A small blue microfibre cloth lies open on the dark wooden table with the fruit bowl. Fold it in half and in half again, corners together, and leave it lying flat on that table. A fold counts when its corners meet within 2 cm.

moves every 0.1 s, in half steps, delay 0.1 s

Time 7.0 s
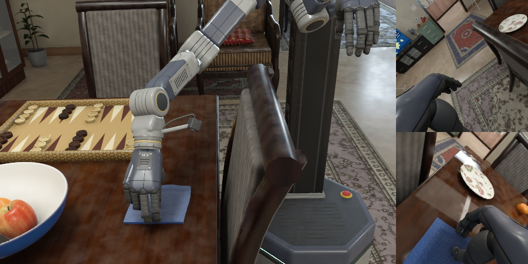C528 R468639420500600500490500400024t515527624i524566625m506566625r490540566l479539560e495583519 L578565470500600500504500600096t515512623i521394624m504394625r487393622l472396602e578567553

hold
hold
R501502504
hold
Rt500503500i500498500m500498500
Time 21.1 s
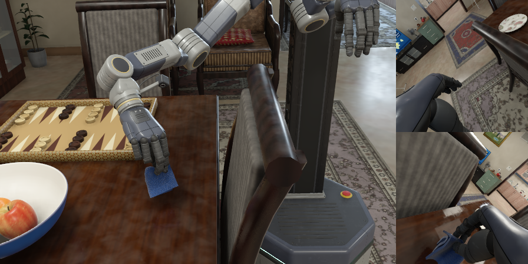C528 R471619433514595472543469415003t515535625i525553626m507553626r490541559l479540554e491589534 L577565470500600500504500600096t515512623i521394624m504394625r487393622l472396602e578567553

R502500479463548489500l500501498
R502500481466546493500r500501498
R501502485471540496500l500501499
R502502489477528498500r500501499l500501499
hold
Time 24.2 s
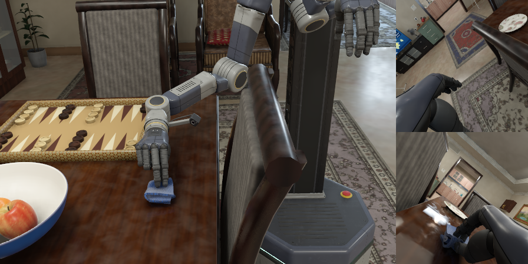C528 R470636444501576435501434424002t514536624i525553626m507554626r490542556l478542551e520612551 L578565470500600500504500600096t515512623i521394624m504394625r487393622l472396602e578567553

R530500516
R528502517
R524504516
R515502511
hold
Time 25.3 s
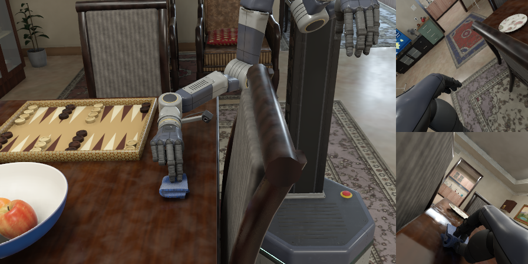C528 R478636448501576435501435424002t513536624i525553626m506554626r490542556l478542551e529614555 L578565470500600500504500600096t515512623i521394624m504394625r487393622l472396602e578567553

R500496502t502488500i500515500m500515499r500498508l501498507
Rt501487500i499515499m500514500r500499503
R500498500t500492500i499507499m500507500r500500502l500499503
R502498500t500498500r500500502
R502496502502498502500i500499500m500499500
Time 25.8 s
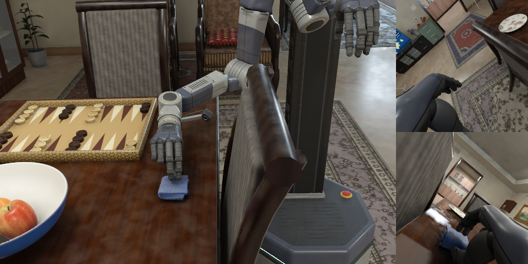C528 R478635448502576434501434424031t515524624i524570625m506570625r490541563l479539559e528614555 L578565470500600500504500600096t515512623i521394624m504394625r487393622l472396602e578567553

R500496502515498501500e480496504
R494496501527500501500
R494496501537500501500
R496500499541500502500
R498506498539502502500
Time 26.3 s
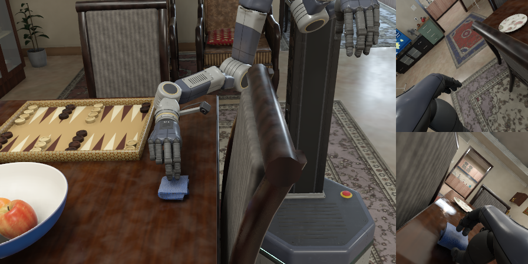C528 R477635449502588453503453412030t515524624i524569625m506569625r490540566l478539559e520612554 L578565470500600500504500600096t515512623i521394624m504394625r487393622l472396602e578567553

R500508500531502502500
R500506502518500500500
hold
hold
hold
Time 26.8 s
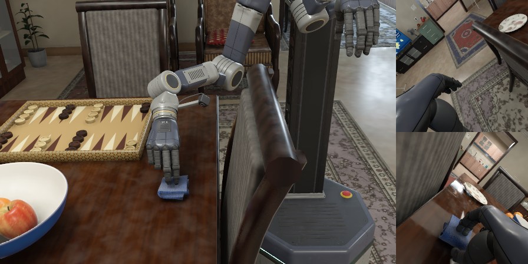C528 R476637449501596471502471404030t515524624i524569625m506569625r490540566l478539559e515610552 L578565470500600500504500600096t515512623i521394624m504394625r487393622l472396602e578567553

hold
hold
R502500500
hold
hold
R502500502
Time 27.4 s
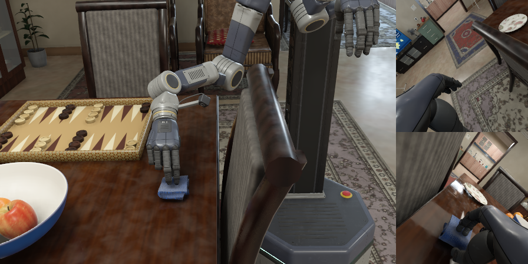C528 R477636449501596471502471404030t515524624i524569625m506569625r490540566l478539559e515610551 L578565470500600500504500600096t515512623i521394624m504394625r487393622l472396602e578567553

hold
Rt500495500i500505500m500505500
R501494504t500487500i500513500m500513500
R501490506t500479500i500521500m500521500
R502486508504500501500t500476500i500524500m500524500
R503482505508502500500i500515500
R505480497510504500500i500508500
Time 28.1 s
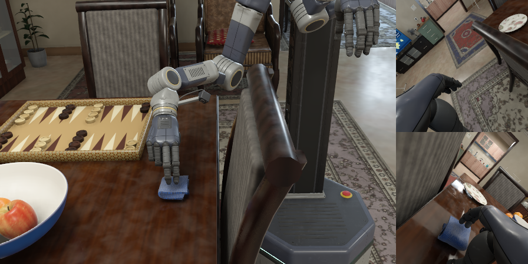C528 R477634450500596473502473404078t515501625i524594626m506594625r490540566l478539559e515610552 L578565470500600500504500600096t515512623i521394624m504394625r487393622l472396602e578567553

R508484488515508501500
R509488482516510501500
R510490480516510499500
R510496480516506499500
R511500482516504501500
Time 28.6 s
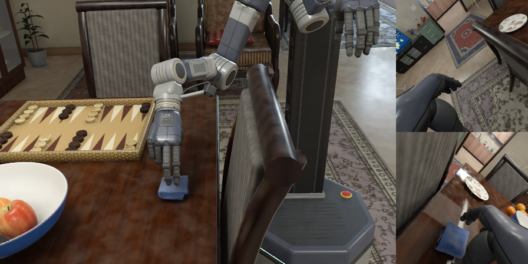C528 R479630446500599489494489401088t515495624i524599626m506598625r490540566l478539559e508606545 L578565470500600500504500600096t515512623i521394624m504394625r487393622l472396602e578567553

R509506484516502501500
R509510484512500500500
R508510488508500498500
R505508493506500501500
hold
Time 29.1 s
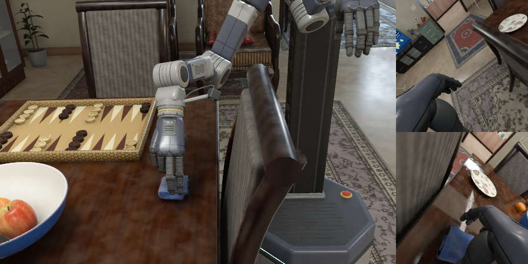C528 R480632442500600499493499400088t515495624i524599626m506598625r490540566l478539559e505603539 L578565470500600500504500600096t515512623i521394624m504394625r487393622l472396602e578567553

hold
R502500502500500500500
hold
R502502502
R500514502
R500524502
R502530502
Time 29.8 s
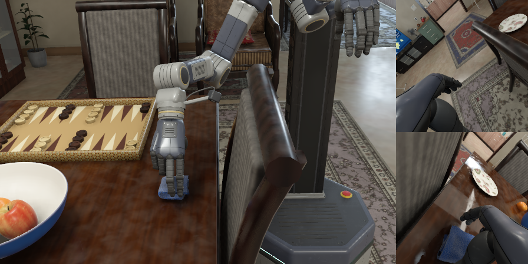C528 R480634442500600501493501400088t515495624i524599626m506598625r490540566l478539559e505602539 L578565470500600500504500600096t515512623i521394624m504394625r487393622l472396602e578567553

R502528502
R502516502
hold
hold
R500500502
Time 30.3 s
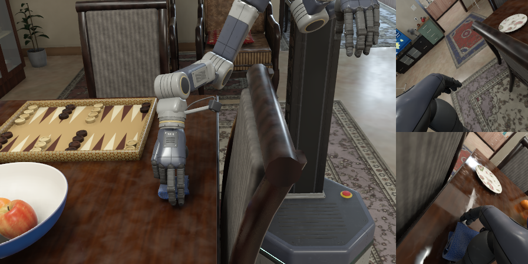C528 R480639442500600501493501400088t515495624i524599626m506598625r490540566l478539559e506603539 L578565470500600500504500600096t515512623i521394624m504394625r487393622l472396602e578567553

Rt500505500i500497499m500495500
Rt500512500i500490499m500488500
Ri500489499m500488500
Rt500505500i500495500m500495500
Rt500503500i500497500m500499500
Rt500509500i499495501m500496500r500500499l501500499
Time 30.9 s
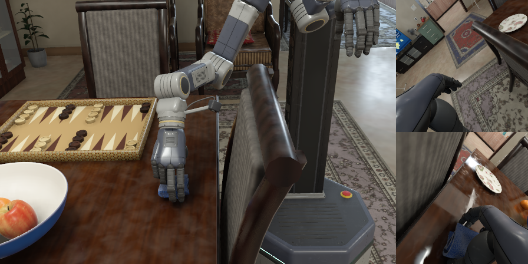C528 R480639442500600501493501400067t515506624i524588625m506587625r490540566l478539559e506603539 L578565470500600500504500600096t515512623i521394624m504394625r487393622l472396602e578567553

Rt500514499i499492500m500493499r500500497l501500497
hold
Rt500506500i500495500m500495500r500500497l501500497
Ri500496500m500496500r500500497l501500497
Rt500500501
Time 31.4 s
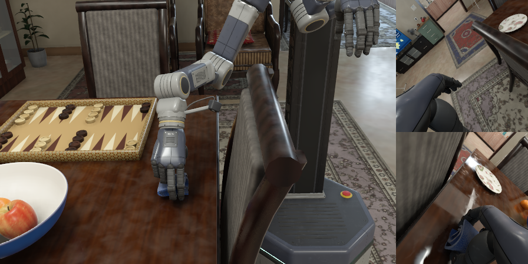C528 R480639442500600501493501400046t515519624i523580625m506580624r490540562l479539557e506603539 L578565470500600500504500600096t515512623i521394624m504394625r487393622l472396602e578567553

Ri500498500m500497500r499501498l500501499
Ri500498500r499501500
Rr500501501l500501501
R503500504t500497500i501502500m500502501r500500502
R503500505t500491500i501508500m500508501r500500502l500499502
R504500509t500487500i500512500m500512501r500501503l501498503
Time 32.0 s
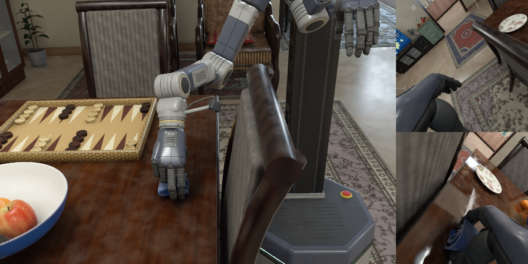C528 R480639443500600501493500400048t515516625i524579625m506579625r490541562l479540556e507604540 L578565470500600500504500600096t515512623i521394624m504394625r487393622l472396602e578567553

R504500509t500488500i500510500m500510500r500500503l500499503
R504502509
R504500507e495498505
R504500507r500499501l500500501e493496506
R503500505
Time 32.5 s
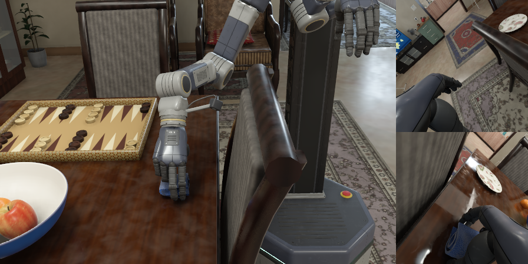C528 R481639444500600501493500400070t515504625i524589625m506589625r490541565l479539559e507604541 L578565470500600500504500600096t515512623i521394624m504394625r487393622l472396602e578567553

hold
Rr500500501
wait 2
R501500506t500494500i500506500m500506500
R502500508
R502500510t500496500
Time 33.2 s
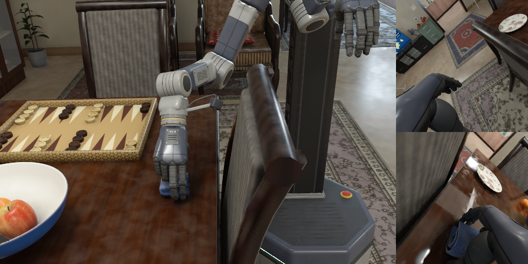C528 R481639445500600501493501400079t515499625i524594625m506594626r490540566l479539559e507604542 L578565470500600500504500600096t515512623i521394624m504394625r487393622l472396602e578567553

R502500508
R503500505
R503498505
R502488502
R502474498
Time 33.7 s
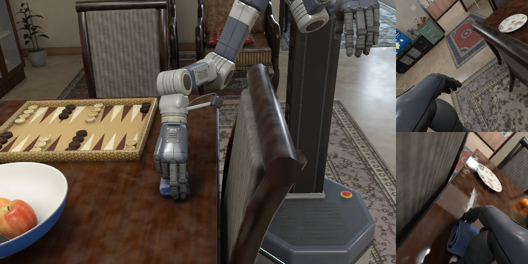C528 R481639447500600501493501400081t515498625i524595625m506595625r490540566l479539559e508605543 L578565470500600500504500600096t515512623i521394624m504394625r487393622l472396602e578567553

R502464500498500500500
R501462504496500499500
R497464507494500499500
R495472507492500502500
R499484506
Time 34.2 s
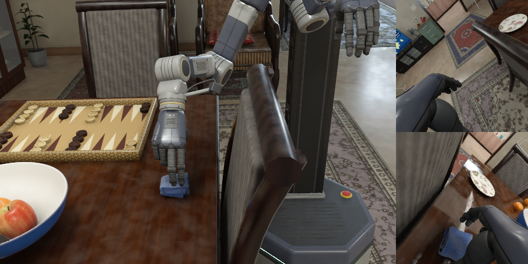C528 R481629447500600497493497400081t515498625i524595625m506595625r490540566l479539559e506604543 L578565470500600500504500600096t515512623i521394624m504394625r487393622l472396602e578567553

hold
hold
hold
hold
R505510495504516499500
R508522488508530498500
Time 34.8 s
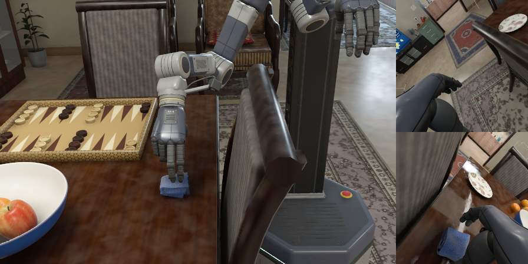C528 R481628447499600496492496400081t515498625i524595625m506595625r490540566l479539559e507604544 L578565470500600500504500600096t515512623i521394624m504394625r487393622l472396602e578567553

R508534488506526499500
R505540493504516501500
R502540500502508502500
R500534502
R502520502
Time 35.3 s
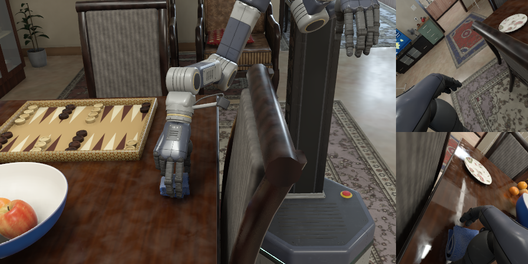C528 R482638445500600501474501403081t515498625i524595625m506595625r490540566l479539559e510606542 L578565470500600500504500600096t515512623i521394624m504394625r487393622l472396602e578567553

R502506502
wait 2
Rt500503500i500496500m500496500
Rt500504500i500495500m500495500
R502500502i500495500m500495500
Rt500504500i500495500m500495500
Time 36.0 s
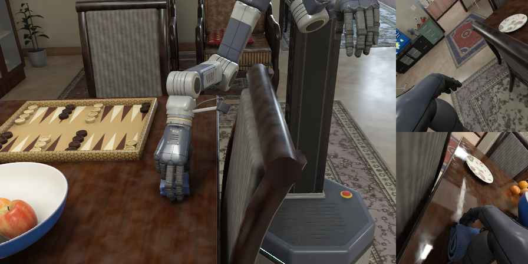C528 R482639445500600501475501403076t515501625i524592625m506592625r490540566l479539559e511606542 L578565470500600500504500600096t515512623i521394624m504394625r487393622l472396602e578567553

Rm500496500
Rt500503500
Rt499500500m500499500
Rt500503500i500498500m500498500r500500498l500501499
Rt500503500i500497500r500500497l501501498
Rm500498500l501500497
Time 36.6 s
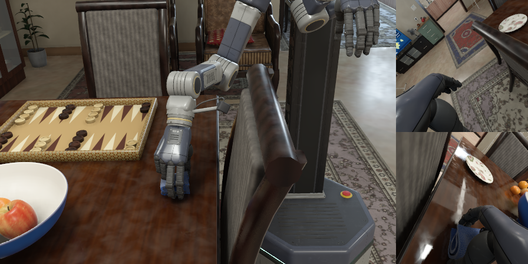C528 R482639445500600501475501403065t515506625i524586625m506586625r490540565l478539559e511606542 L578565470500600500504500600096t515512623i521394624m504394625r487393622l472396602e578567553

Rt500503500i500498500m500497500r500500497l500500497
Ri500498500r500501498
Rl500501499
Ri500498500m500498500
Rr500500501l501500501
R503500504t500498500i500502500m500502500r500500502
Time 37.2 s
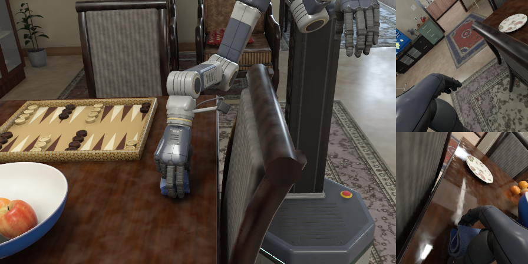C528 R482639445500600501475501403058t515509625i524582625m506583626r490541562l479540556e511606542 L578565470500600500504500600096t515512623i521394624m504394625r487393622l472396602e578567553

R504500507t500493500i500509500m500509500l500500502
R504500509t500490500i500513500m500512500r500499503l500500502
R502500508t500491500m500510500r500500502
R502500508r500500502l500500502
R504500507
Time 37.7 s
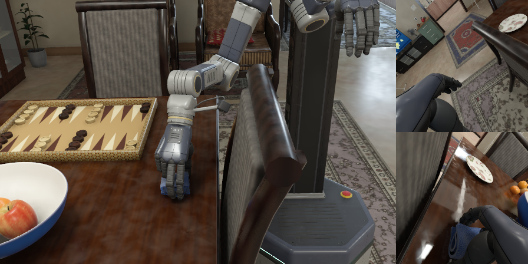C528 R482639446499600501475500403080t515499625i524594625m506594626r490540565l479540558e511607543 L578565470500600500504500600096t515512623i521394624m504394625r487393622l472396602e578567553

R504502507l500499501
R503498505
R502484502
R500470500
R503462505500494500500
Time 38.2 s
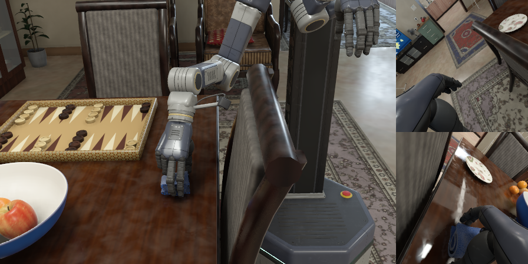C528 R482637447499600501475500403082t515498625i524595625m506595626r490541566l479539560e512607544 L578565470500600500504500600096t515512623i521394624m504394625r487393622l472396602e578567553

R505460513500488500500e478490502
R499466525500482500500
R493476536500476500500
R489488537500476498500
R488496529500480498500
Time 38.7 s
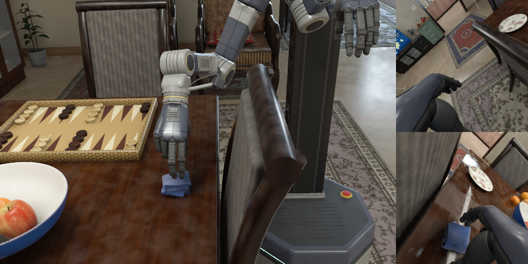C528 R481628454500600500492500400082t515498625i524595625m506595626r490541566l479539560e508606547 L578565470500600500504500600096t515512623i521394624m504394625r487393622l472396602e578567553

R493498516
R499500506
hold
hold
R502500498500502500500t500503500i500496500m500496500
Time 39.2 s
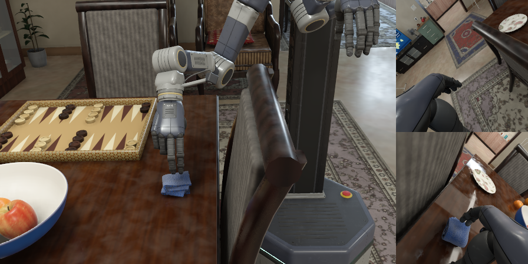C528 R480628456500600500497500400082t515498625i524595625m506595626r490541566l479539560e508606547 L578565470500600500504500600096t515512623i521394624m504394625r487393622l472396602e578567553

R503500493502506498500t500511500i500488500m500489500
R504502489502510498500i500488500m500489500
R505502485502512498500t500510500i500489500m500488500
R505500483502516500500t500509500i500488500m500488500
R506498480502518500500t500509500i500488500m500488500
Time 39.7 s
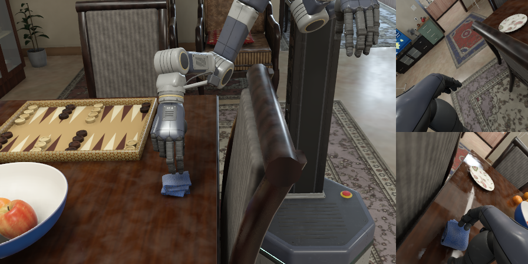C528 R481628453502600502488502401056t515510625i524581626m506582626r490541566l479539560e507605545 L578565470500600500504500600096t515512623i521394624m504394625r487393622l472396602e578567553

R506500480504518497500t500509500i500488500m500487500
R506502480504516497500t500510500i500488500m500487500
R506502480502514498500t500510500i500494500m500494500
R506500480502514498500t500511500i500495500m500495500
R506502480504514497500t500503499i500497499m500496499
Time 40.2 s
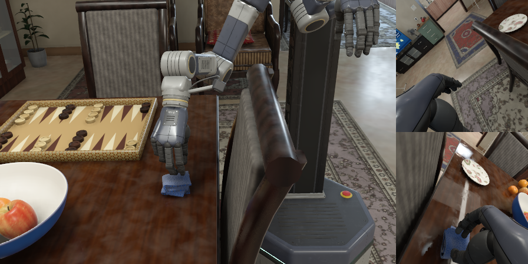C528 R482628447505600504473505404025t515524625i524564626m506565626r490541566l479539560e506604541 L578565470500600500504500600096t515512623i521394624m504394625r487393622l472396602e578567553

R506502480504512497500t500503499i500496499r500500498l500501498
R506502480505510497500t500502499i500499499m500499499r500499500l500501500
R508504480505508497500t500505499i500499500m500499499r500500499l500500499
R508504480504506497500r500500498l501500498
R509506482503504495500
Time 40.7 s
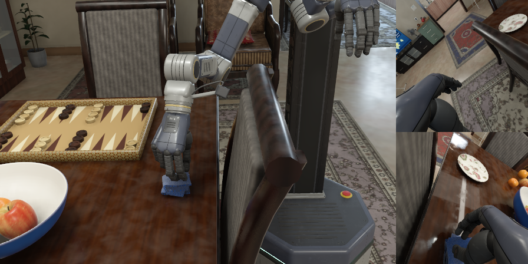C528 R484629441509599508464511407015t515531624i524561625m506561624r490540565l478539559e505601534 L578565470500600500504500600096t515512623i521394624m504394625r487393622l472396602e578567553

R507512486503502495500t500500501i500502501m500502501r500500502l500500502
R504516491504500497500t500501500i499500500m500500501r500500502l500500502
R503514493502498498500t500499501i500501500m500502501
R504512497502500498500r499500501l500500501
Rm500501500
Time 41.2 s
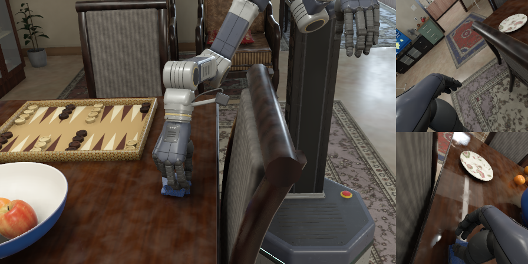C528 R485632438513599511464515408015t515532624i523561625m506562625r491540565l479539559e504598530 L578565470500600500504500600096t515512623i521394624m504394625r487393622l472396602e578567553

hold
hold
R502504502
R502508500496500501500
R502510500
R500510502496500503500
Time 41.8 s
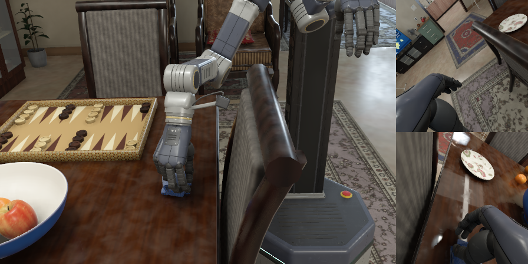C528 R485634437513599510463514408016t515531624i524562625m506562625r490540566l478539560e505599530 L578565470500600500504500600096t515512623i521394624m504394625r487393622l472396602e578567553

R500512502496500503500
R502512502496500501500
R502512502
R500510502
R500510502
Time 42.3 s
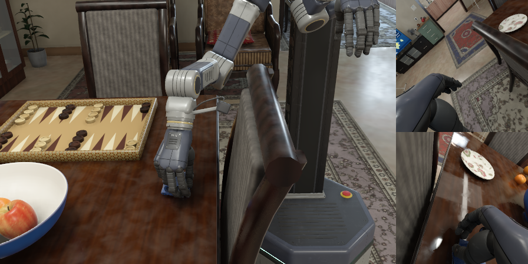C528 R485637437512599508463512408016t515531624i524562625m506562625r490540566l478539560e506601532 L578565470500600500504500600096t515512623i521394624m504394625r487393622l472396602e578567553

R502512502
R502512502
R502512502
R502514502
R500500502
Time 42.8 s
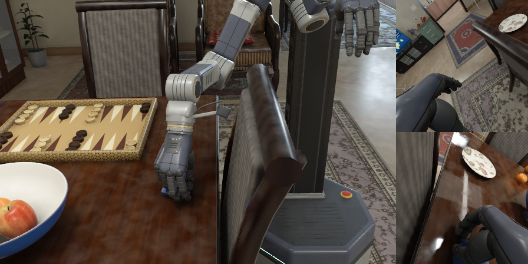C528 R485639437512599508463511408016t515531624i524562625m506562625r490540566l478539560e507601532 L578565470500600500504500600096t515512623i521394624m504394625r487393622l472396602e578567553

hold
Rt499500500
R502502502
hold
hold
R500502502495500503500t500504500i500497500m500497500
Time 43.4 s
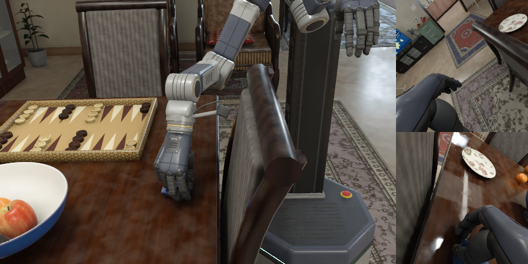C528 R485639437512599508463512408016t515531624i524562625m506562625r490540566l478539560e507601532 L578565470500600500504500600096t515512623i521394624m504394625r487393622l472396602e578567553

R500502502491502504500t500505500i500496500m500495500
Rt500506500i500496500
Rt500505498i500499499m500498499r500500499l501500499
Rt500507498i499497499m500497499r500500497l501500497
Rt500506498
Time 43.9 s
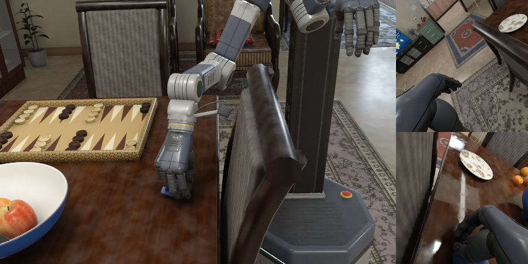C528 R485639437510599504462507408007t515536624i524558625m506558625r490540566l479539560e508602534 L578565470500600500504500600096t515512623i521394624m504394625r487393622l472396602e578567553

Rr500500497l500500497
Ri500499500r500500497l500500498
Rl500500498
Rr500501498l501501498
Rr500501498
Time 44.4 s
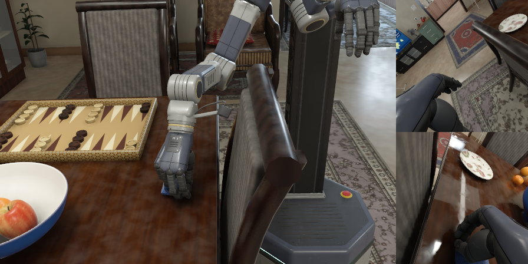C528 R485639437510599504462507408000t516540623i523555624m506556625r490540561l478539555e508602534 L578565470500600500504500600096t515512623i521394624m504394625r487393622l472396602e578567553

Rl500501499
Rr500501499
R500492502t500499500i500501500m500501500r500500501l500500501
R500484502t499496501i501503501m500503500r500499503
R501474504499500504500t499493502i501505501m500504501r500498504l501498504
R502466508497498507500
